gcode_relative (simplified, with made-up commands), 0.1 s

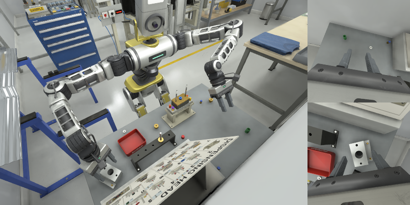R 413 -489 73, 23 13 -97, 48 -88 0, 74. L 523 120 156, 66 -1 -75, -1 -100 0, 42. Base. Camera 722 -428 714, -58 36 -73, 57 82 -5

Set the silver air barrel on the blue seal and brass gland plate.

T2 G91 G1 X16.7 Y11.8 Z-9.8
